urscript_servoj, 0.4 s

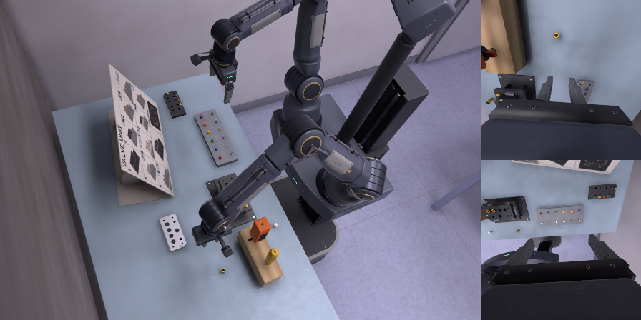R joints 5 -1 10 106 -20 77 10, 358 -266 321, 0 0 -100, 0 -100 0, 110. L joints -36 60 -52 80 28 57 77, 553 151 117, 0 0 -100, 100 -1 0, 32. Torso joints 595. Base. Camera 773 490 1349, -30 -40 -86, -90 42 12
servoj([0.0814, -0.0129, 0.1664, 1.8484, -0.3557, 1.3485, 0.1732]) # right
rq_move(0) # right
servoj([-0.6334, 1.0558, -0.8997, 1.4043, 0.4869, 0.9942, 1.3393]) # left
rq_move(181) # left
set_torso([0.595])
set_base([0.000, 0.000, 0.0000])

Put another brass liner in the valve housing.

servoj([0.0813, -0.0125, 0.1665, 1.8472, -0.3560, 1.3498, 0.1733]) # right
servoj([-0.5026, 1.0406, -0.8871, 1.4806, 0.5047, 0.8852, 1.1804]) # left
set_base([0.000, 0.000, 0.0003])
